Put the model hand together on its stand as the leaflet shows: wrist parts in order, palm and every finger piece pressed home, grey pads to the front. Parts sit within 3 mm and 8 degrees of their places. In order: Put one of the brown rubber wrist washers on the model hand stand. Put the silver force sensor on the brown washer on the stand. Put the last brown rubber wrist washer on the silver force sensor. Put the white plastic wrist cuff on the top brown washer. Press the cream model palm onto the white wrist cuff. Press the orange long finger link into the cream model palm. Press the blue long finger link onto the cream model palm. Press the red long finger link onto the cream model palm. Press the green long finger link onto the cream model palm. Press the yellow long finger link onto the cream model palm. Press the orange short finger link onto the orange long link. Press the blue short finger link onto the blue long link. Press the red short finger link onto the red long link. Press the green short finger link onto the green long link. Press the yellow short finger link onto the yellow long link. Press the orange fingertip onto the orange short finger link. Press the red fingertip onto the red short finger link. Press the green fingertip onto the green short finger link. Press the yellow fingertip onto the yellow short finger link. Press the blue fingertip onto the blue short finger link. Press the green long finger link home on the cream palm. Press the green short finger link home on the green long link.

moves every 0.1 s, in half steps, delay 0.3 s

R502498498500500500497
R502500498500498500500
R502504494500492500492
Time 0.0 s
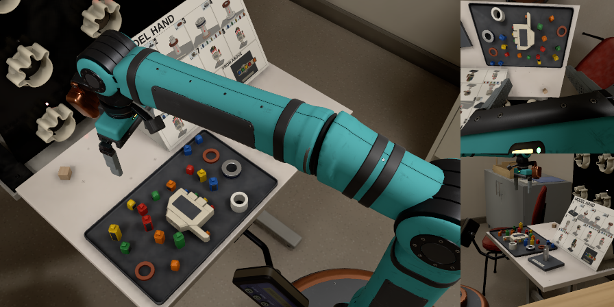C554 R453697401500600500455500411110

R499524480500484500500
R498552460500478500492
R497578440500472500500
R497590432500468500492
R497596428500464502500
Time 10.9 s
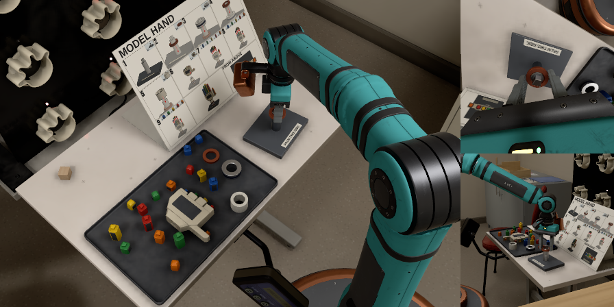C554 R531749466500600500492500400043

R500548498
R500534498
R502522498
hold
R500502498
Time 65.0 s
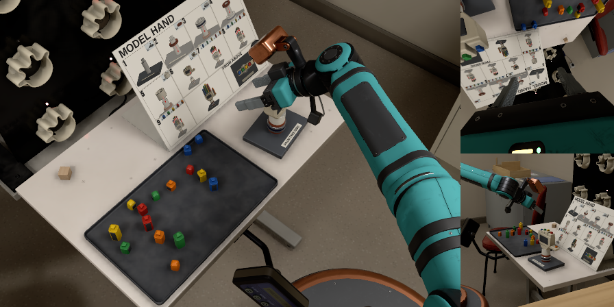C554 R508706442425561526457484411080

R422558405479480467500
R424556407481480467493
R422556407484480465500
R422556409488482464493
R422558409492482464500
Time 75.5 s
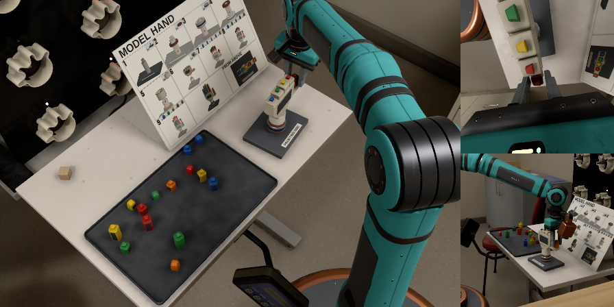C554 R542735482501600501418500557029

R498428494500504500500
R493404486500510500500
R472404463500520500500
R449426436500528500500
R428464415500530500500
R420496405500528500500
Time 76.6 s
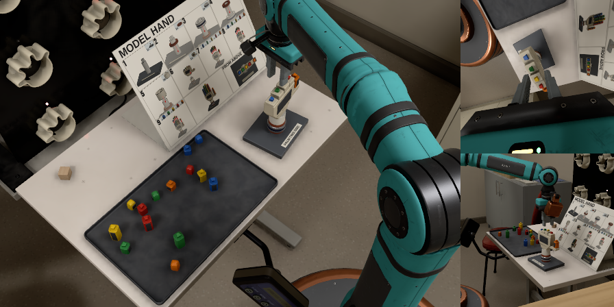C554 R527718465501600501433500574029

R415524398500526502500
R416526400498526502496
R418532403498526502495
R422548409498528502500
R430570417498530502500
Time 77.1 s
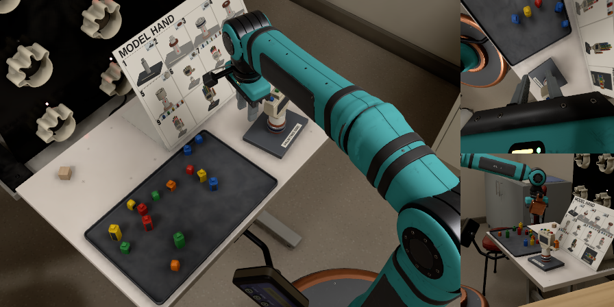C554 R508723443501600501449500586032

R447594436498532502500
R464608456498530502500
R481604475500522502500
R491586488500514502500
R498558494
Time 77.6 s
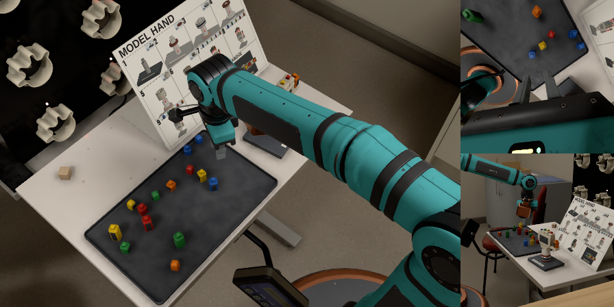C554 R492735424501600500469500595027

R500536498
R500516498
R502506498
hold
hold
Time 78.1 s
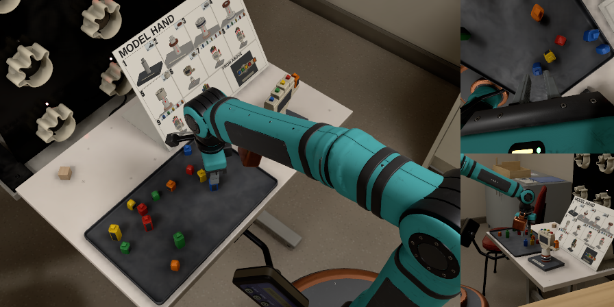C554 R489753421500600500479500598027

hold
R500512500
R500526500
R500538500
R500538500
R502528498
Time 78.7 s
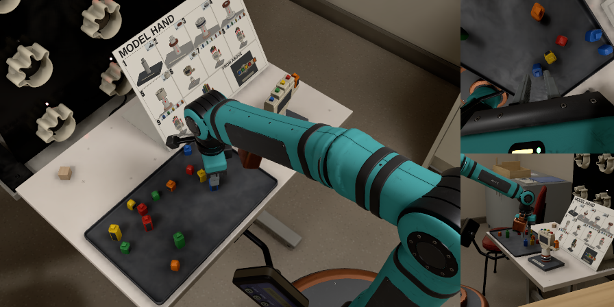C554 R489754421500600500479500598027

R502516498
R502506498
hold
hold
R500498498500500500484
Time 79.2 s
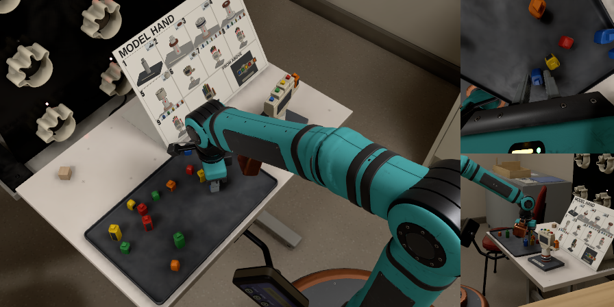C554 R489762421500600500479500598027

hold
hold
hold
R500490500
R500476500500500500492
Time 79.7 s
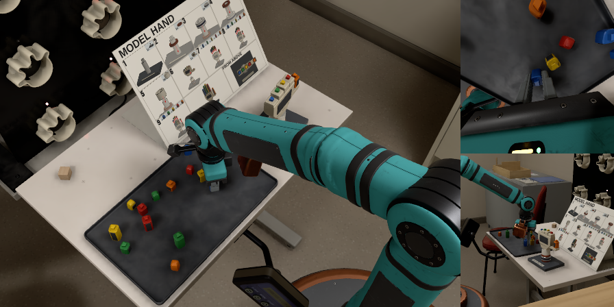C554 R489762421500600500479500598019

R506450504500492500500
R514420509500480500500
R527402523500470500500
R544398540500466500500
R558406556500464500500
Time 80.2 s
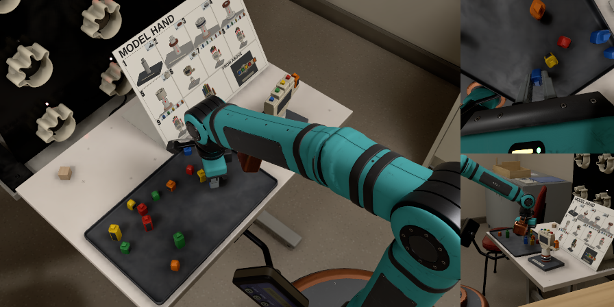C554 R490757422500600500477500597019

R569416565500464500500
R573422569502466498500
R575424571502466498500
R575424573502466498500
R573424573500464500500
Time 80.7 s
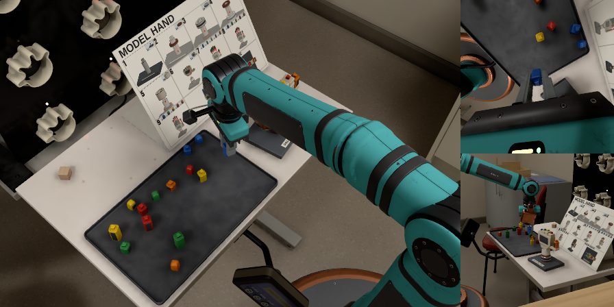C554 R500737432499600499452500588019

R573426573500464500500
R575428575502466498500
R569444567502466498500
R554472554502468498500
R535498532500474500500
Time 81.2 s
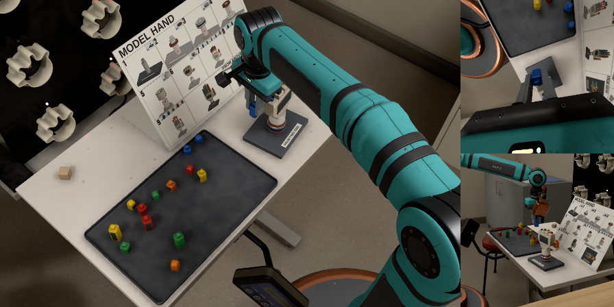C554 R516720449499600499430500572019

R517516515500484500500
R508520504
R502516498
R502508498
hold
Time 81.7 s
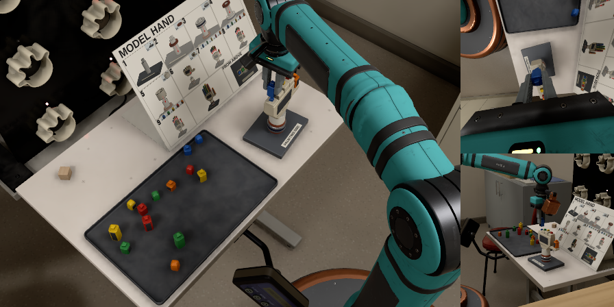C554 R525717458500600499418500557019

hold
R500498498
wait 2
R500500498502498500500
hold
R502504498
R502506498
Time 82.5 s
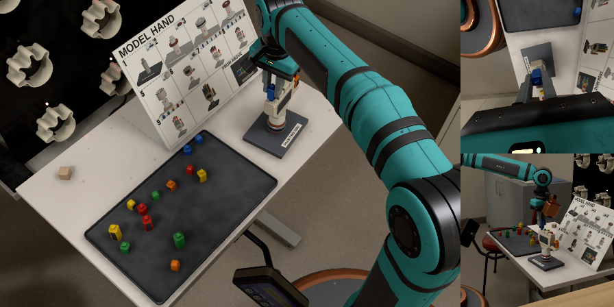C554 R526719458500600500418500557019

R502508498
R500510496
R500510496
R502512498
R502506498
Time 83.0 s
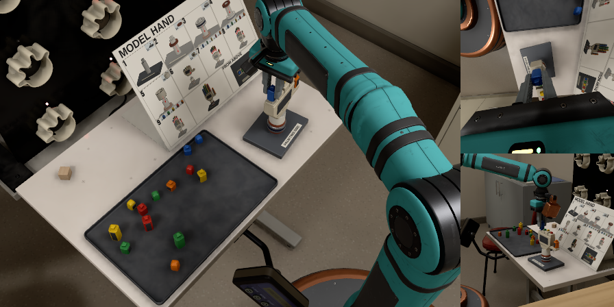C554 R526721458500600500417500556019

hold
hold
R500500498
R500498498
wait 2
R500496498500500500515
R500496498500500500510
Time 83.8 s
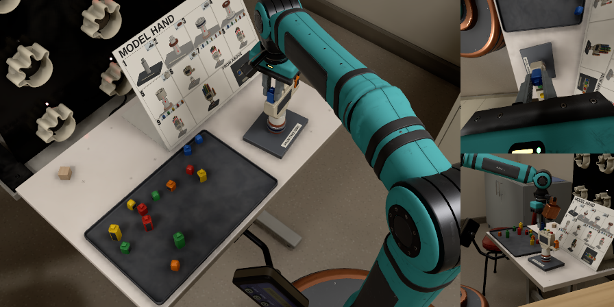C554 R526722458500600500417500556019

hold
R502498496
hold
hold
hold
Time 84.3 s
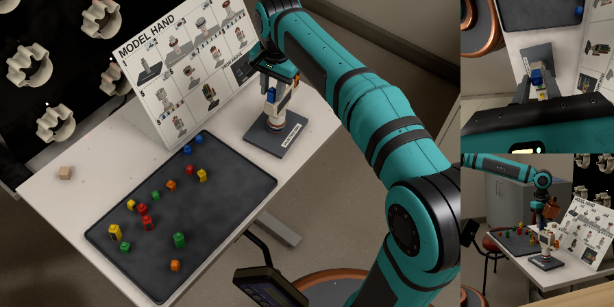C554 R525722458500600500417500556029

R500480498
R498460496
R489432488502508500500
R477418477500516500500
R450442456500522500500
R425484437500524500500
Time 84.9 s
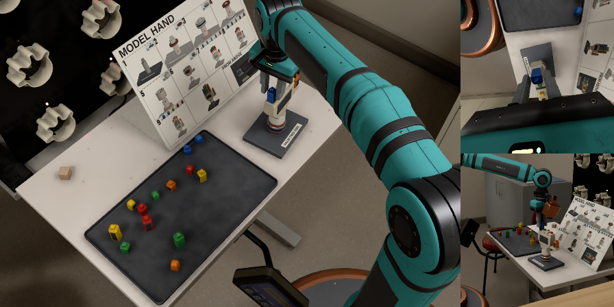C554 R525720458500600500417500556029

R409522422500522500500
R406540416500522500500
R406548416500520502500
R406550416500520502500
R406552418498520502500
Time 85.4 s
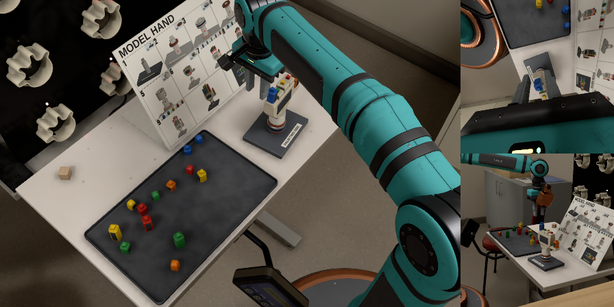C554 R514711448501600501426500568029

R406552416498520502504
R406552418498520502500
R408552416500520502497
R408552416500520502500
R406552416500522500500
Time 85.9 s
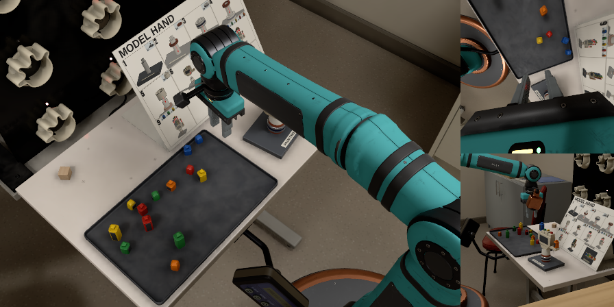C554 R493722431501600500438500578033

R406550418498522500500
R406550418498520502500
R406552418498518502500
R408554420498518502500
R419562429498520502500
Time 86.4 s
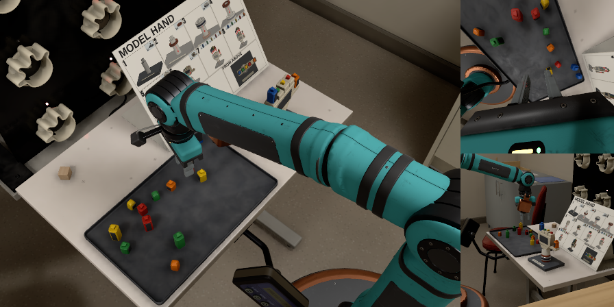C554 R472734413501600501451500587030

R433566443498518502500
R460556464500514502500
R481540483
R496520494500504502500
hold
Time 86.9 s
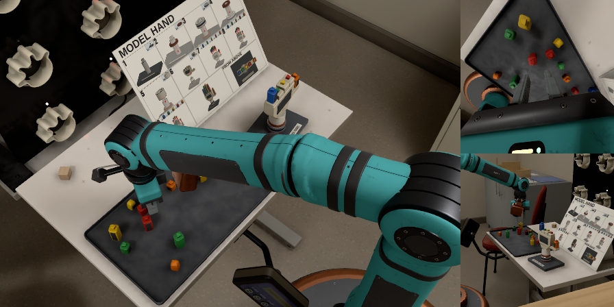C554 R453747397501600500465500594030

hold
hold
hold
hold
R502500500
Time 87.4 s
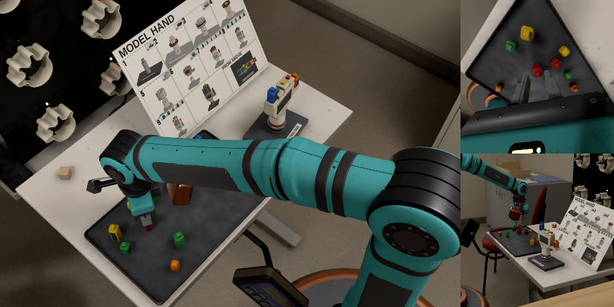C554 R451752395500600500468500595030

R502500502
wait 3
R502512498
R502526498
R502536500
R502536500
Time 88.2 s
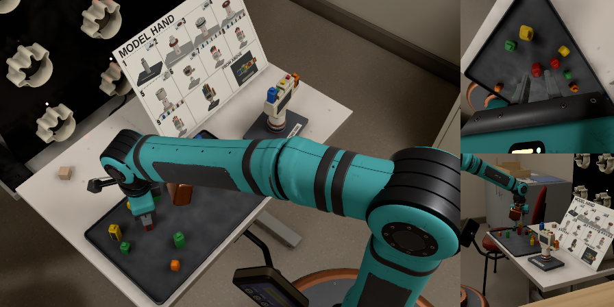C554 R451752395500600500468500595030

R500526500
R502516500
hold
R502502500
hold
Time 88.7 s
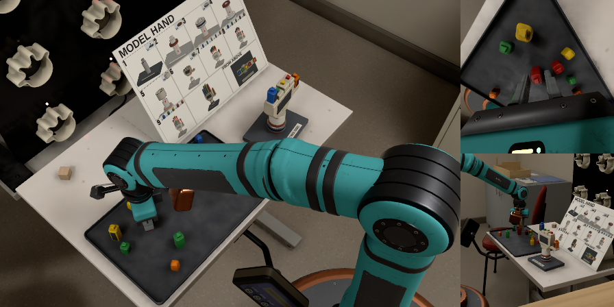C554 R451759395500600500468500595030

R500498498500500500481
hold
hold
R502498500
R502490500
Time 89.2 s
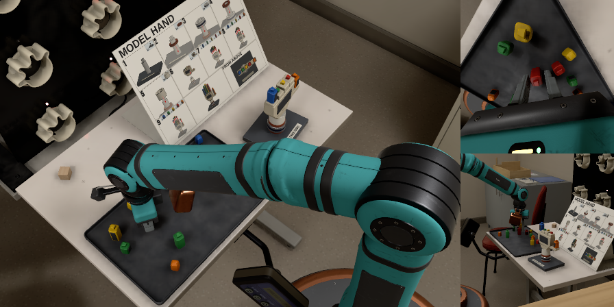C554 R451760395500600500468500595026

R502474500
R508446506500496500500
R521416517500490500500
R542404536500484500500
R564410555500482500500
R581426573500482500500
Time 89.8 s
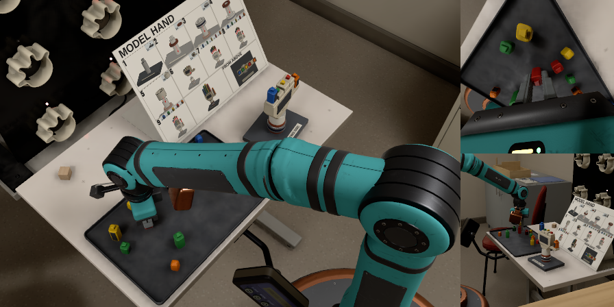C554 R451757395500600500468500595019

R590436580500482498500
R594442584502482498500
R596444584502482498500
R596444584502484500500
R596446584502484500500
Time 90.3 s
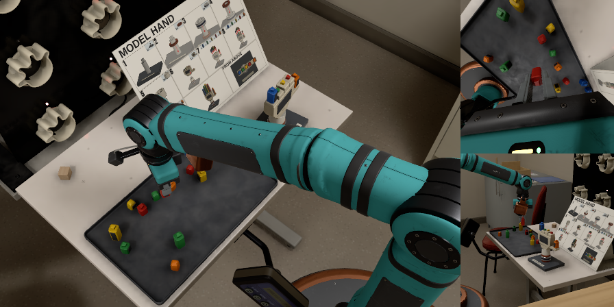C554 R466737409500600499454500589019

R594446586502484498500
R594446588502482498500
R594446588502482498500
R596446586500482498500
R596446586500484498500
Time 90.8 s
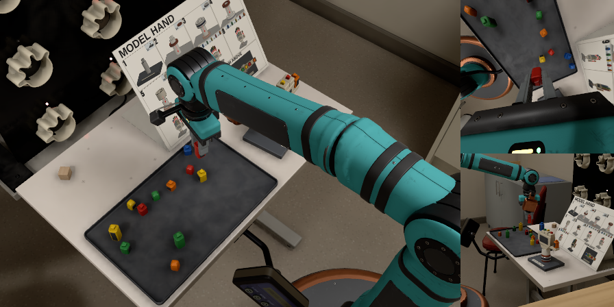C554 R487725428499600500443500582019

R594446586502484498500
R594446586502484498500
R594446586502482498500
R594446584500482498500
R594446586502482500500
